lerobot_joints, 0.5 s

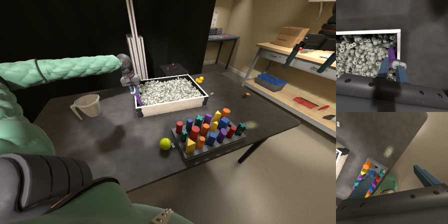R joints 91 44 -65 89 -90 115 -135, 834 -302 400, 0 0 -100, 0 -100 0, 110. L joints 114 81 -117 114 97 -79 -124, 646 510 161, 6 -13 -99, -41 90 -15, 18. Torso joints 576. Base. Head 24 42. Camera 138 37 591, 67 30 -68, 41 -91 0
{"right_j1.pos": 91.1, "right_j2.pos": 44.5, "right_j3.pos": -65.2, "right_j4.pos": 89.4, "right_j5.pos": -89.7, "right_j6.pos": 115.3, "right_j7.pos": -135.0, "right_grip.pos": 100, "left_j1.pos": 114.3, "left_j2.pos": 81.0, "left_j3.pos": -117.0, "left_j4.pos": 114.4, "left_j5.pos": 96.6, "left_j6.pos": -78.5, "left_j7.pos": -123.9, "left_grip.pos": 17, "t1.pos": 576.4, "forward.pos": 0.0, "left.pos": 0.0, "turn_left.pos": 0.0, "pan.pos": 24.2, "tilt.pos": 42.2}

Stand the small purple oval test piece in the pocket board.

{"right_j1.pos": 91.2, "right_j2.pos": 44.4, "right_j3.pos": -65.2, "right_j4.pos": 89.2, "right_j5.pos": -89.7, "right_j6.pos": 115.4, "right_j7.pos": -135.0, "right_grip.pos": 100, "left_j1.pos": 121.3, "left_j2.pos": 77.3, "left_j3.pos": -113.7, "left_j4.pos": 114.7, "left_j5.pos": 102.5, "left_j6.pos": -86.5, "left_j7.pos": -118.9, "left_grip.pos": 8, "t1.pos": 573.8, "forward.pos": 0.0, "left.pos": 0.0, "turn_left.pos": 0.0, "pan.pos": 24.2, "tilt.pos": 42.1}
